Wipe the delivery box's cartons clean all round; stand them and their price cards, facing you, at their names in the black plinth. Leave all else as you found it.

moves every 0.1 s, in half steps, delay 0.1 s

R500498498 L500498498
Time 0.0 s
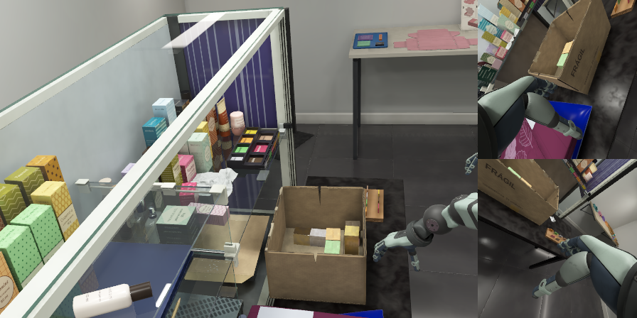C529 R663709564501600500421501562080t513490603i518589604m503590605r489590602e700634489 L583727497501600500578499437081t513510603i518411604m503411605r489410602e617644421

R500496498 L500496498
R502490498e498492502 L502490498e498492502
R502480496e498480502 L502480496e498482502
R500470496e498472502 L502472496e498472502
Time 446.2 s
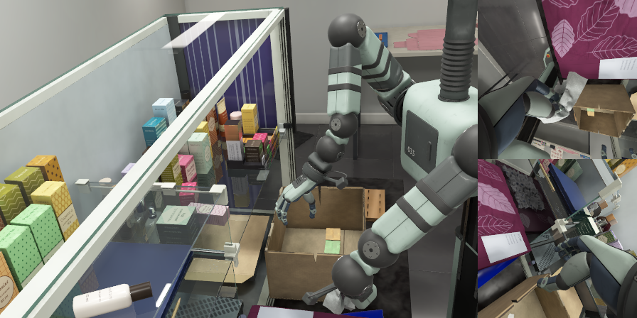C529 R520693506500600500402500479060t513503604i518576605m503576605r489575602e558584543 L538692443477536591440421516000t508462603i518461605m503455608r490462602e587602411

hold
R498498504
R498498504
hold
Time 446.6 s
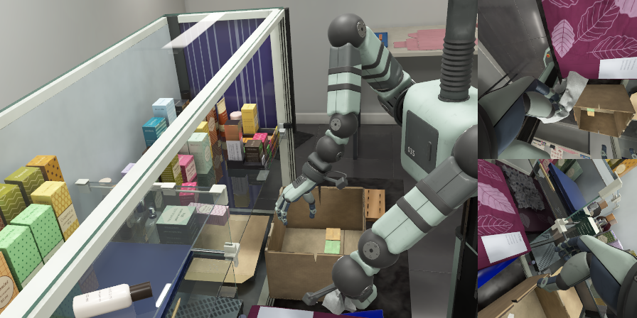C529 R519693507500600500402500479060t513503604i518576605m503576605r489575602e558584543 L538692443477536591440421516000t508462603i518461605m503455608r490462602e587602411

hold
hold
B500499496
B499496485
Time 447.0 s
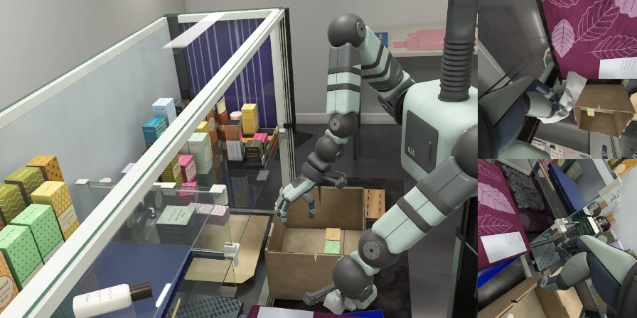C529 R519693507500600500402500479060t513503604i518576605m503576605r489575602e558584544 L538692444478536591440421516000t508462603i518461605m503455608r490462602e587602411

B498491469
B497487454
B497483443
B496481436
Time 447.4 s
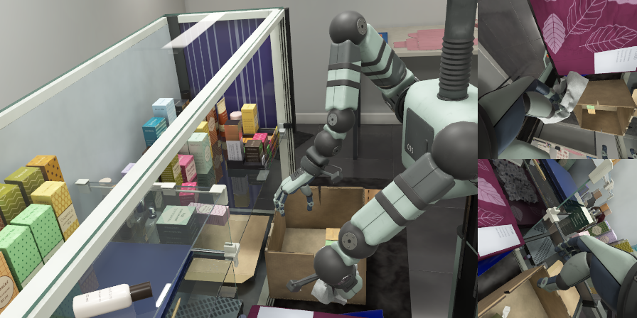C529 R519693523500600500400500490060t513503604i518576605m503576605r489575602e562584558 L530692458488536593443421523000t508462603i518461605m503455608r490462602e573601423

B495481434
B495482435
B496483441
B497486452
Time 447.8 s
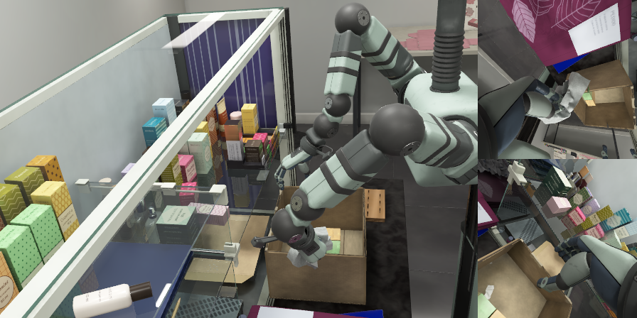C529 R522693554500600500401500510060t513503604i518576605m503576605r489575602e572584578 L521692488506536593448421534000t508462603i518460605m503455608r490462602e556602444

B498490466
B499495481
hold
hold
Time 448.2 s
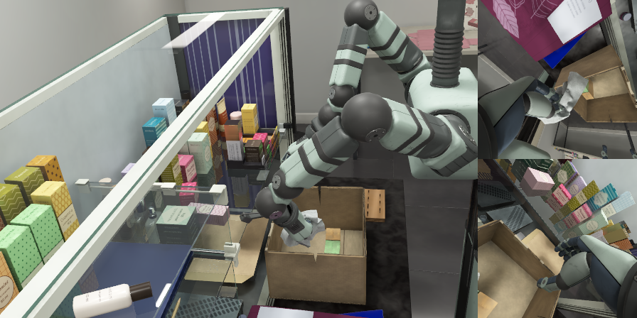C529 R526693568500600499402500519060t513503604i518576605m503576605r489575602e576584585 L518692502515536592452421539000t508461603i518460605m503455608r490462602e551602452

hold
hold
hold
hold
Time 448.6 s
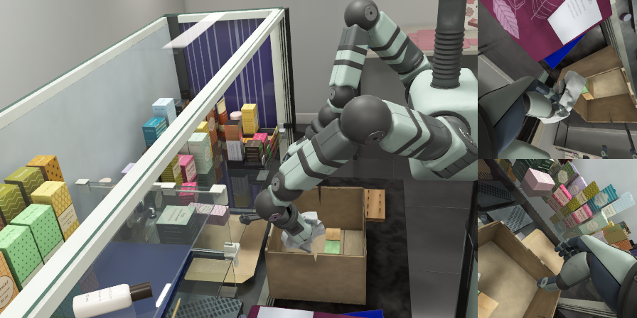C529 R525693566500600500402500519060t513503604i518576605m503576605r489575602e576584585 L518692500514536592451421538000t508461603i518460605m503455608r490462602e551602452

hold
hold
hold
hold
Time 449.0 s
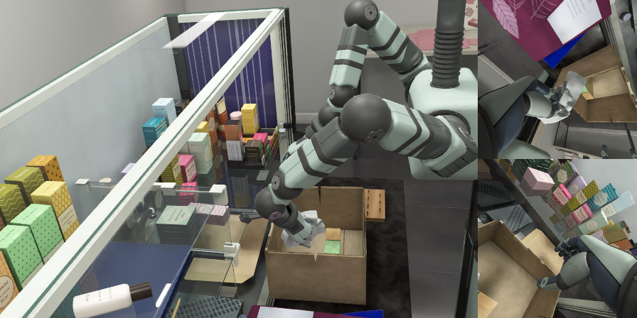C529 R525693566500600500402500519060t513503604i518576605m503576605r489575602e576584585 L518692501514536592451421538000t508461603i518460605m503455608r490462602e551602452

hold
R504510498r500501500
R506524494
R507542485498502502500e466534480
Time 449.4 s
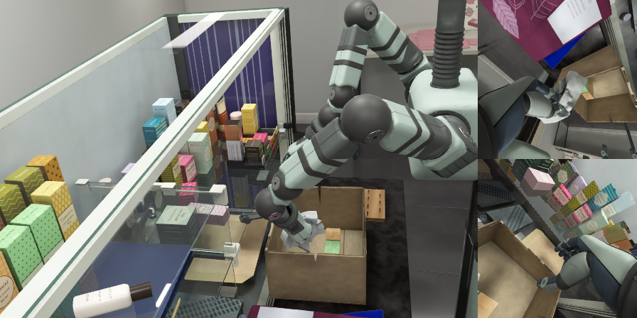C529 R526695566500600500402500519060t513503604i518576605m503576605r489576602e574586583 L518692501514536592451421538000t508461603i518460605m503455608r490462602e551602452

R509558479e449554490
R516574473496502502500e436576499
R522582466e432592499
R529580462494500502500e438602499
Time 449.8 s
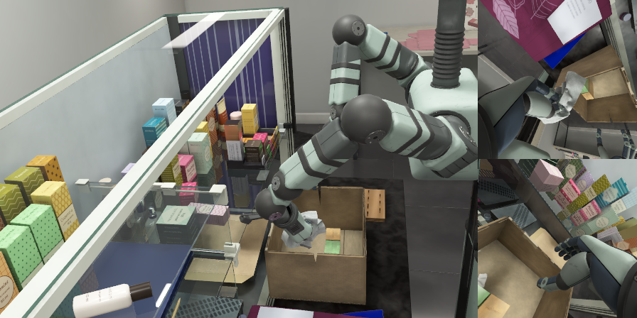C529 R528709560499600498402500520060t513503604i518576605m503576605r489576602e561602582 L518692501514536592451421538000t508461603i518460605m503455608r490462602e551602452

R537576459492500503500e448608498
R547574460494500500500e458612495
R552572464496500500500e469612490 L504498500
R550568472496500502500e484600475
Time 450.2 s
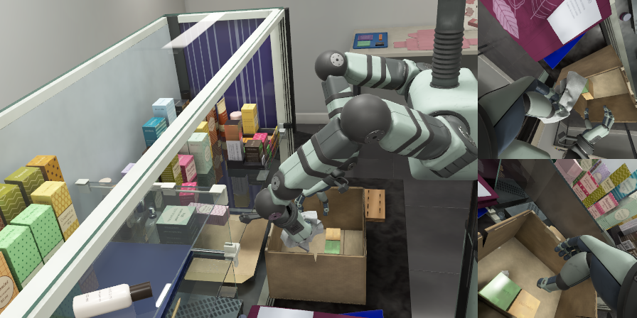C529 R536726551499600493402500520060t513503604i518576605m503576605r489576602e551626580 L518692501514536592451421538000t508461603i518460605m503455608r490462602e551601452

R549566478e496592474
R541558487e498578478
R530546494
R516532497
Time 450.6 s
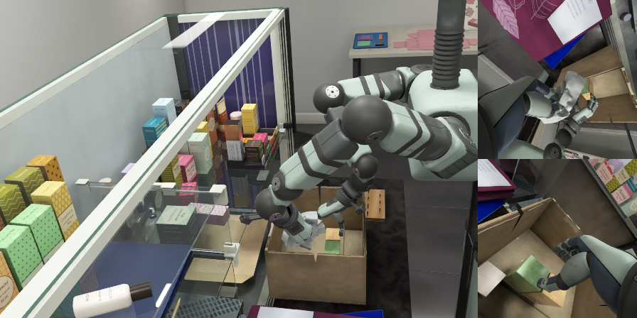C529 R545739546498600492402500520060t513503604i518576605m503576605r489576602e551643574 L518692500514536592451421538000t508461603i518460605m503455608r490462602e551601452

R508520499
R504508502
hold
hold
